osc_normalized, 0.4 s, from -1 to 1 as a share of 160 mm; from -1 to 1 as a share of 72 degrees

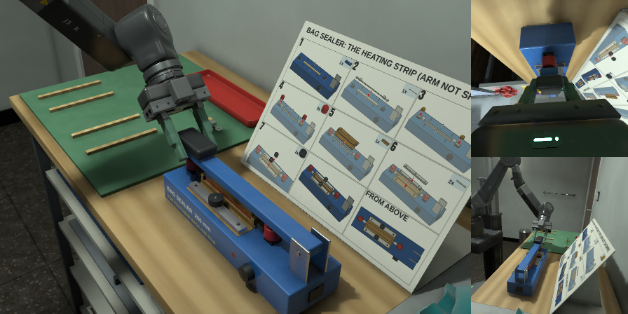R 175 527 112, 71 4 -70, -6 100 0, 49. Base. Camera 816 198 571, -70 45 -55, 53 85 1

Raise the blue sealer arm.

[0.001, 0.002, 0.002, 0.000, 0.000, 0.000, 0.19, 0.000, 0.000, 0.000]
